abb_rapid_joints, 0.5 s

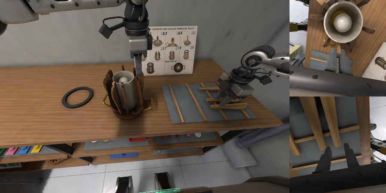R joints 97 79 -103 110 -91 84 -58, 381 -385 73, 0 -1 -100, -100 2 0, 31. L joints 112 10 -96 81 -68 91 -18, 441 -12 221, 0 0 -100, 100 4 0, 7. Torso joints 416. Base. Head -5 48. Camera 119 -7 427, 67 -6 -74, -9 -100 0
T_ROB_R: MoveAbsJ [96.8,79.4,-103.0,109.8,-91.2,83.9,-58.4], vmax, fine, tool0;
T_ROB_R: g_MoveTo 30.8;
T_ROB_L: MoveAbsJ [111.5,9.6,-96.0,80.8,-68.5,91.2,-17.5], vmax, fine, tool0;
T_ROB_L: g_MoveTo 7.1;
Set_torso [415.8];
Set_base [0.0,0.0,0.0];
Set_head [-5.1,47.9];

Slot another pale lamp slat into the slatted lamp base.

T_ROB_L: MoveAbsJ [110.6,10.0,-96.7,82.0,-69.4,90.0,-17.0], vmax, fine, tool0;
T_ROB_L: g_MoveTo 0.2;
Set_base [0.1,0.0,0.0];
